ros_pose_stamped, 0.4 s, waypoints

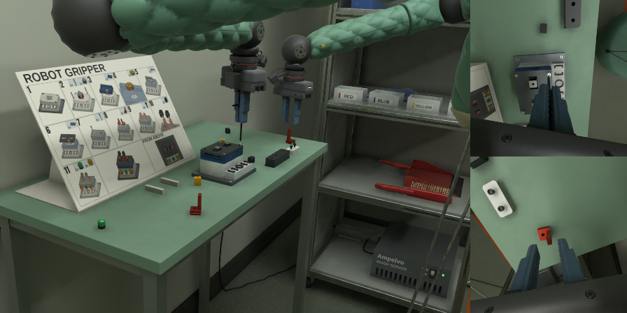R 776 -110 874, 0 0 -100, 98 21 0, 26. L 656 180 941, 0 0 -100, -99 -11 0, 3. Base. Camera -243 906 1224, 74 -59 -32, -61 -79 4
right_pose: {position: {x: 0.7758, y: -0.1104, z: 0.8745}, orientation: {x: -0.628, y: -0.778, z: -0.001, w: 0.001}}
right_gripper: {position: 0.0262}
left_pose: {position: {x: 0.6559, y: 0.1795, z: 0.9412}, orientation: {x: -0.745, y: 0.667, z: 0.001, w: 0.001}}
left_gripper: {position: 0.0034}
base: {forward: 0.0000, left: 0.0000, turn_left: 0.000}

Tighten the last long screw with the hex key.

right_pose: {position: {x: 0.7759, y: -0.1107, z: 0.8745}, orientation: {x: -0.628, y: -0.778, z: -0.001, w: 0.001}}
left_pose: {position: {x: 0.6551, y: 0.1791, z: 0.9423}, orientation: {x: -0.960, y: 0.280, z: 0.001, w: -0.001}}
left_gripper: {position: 0.0000}
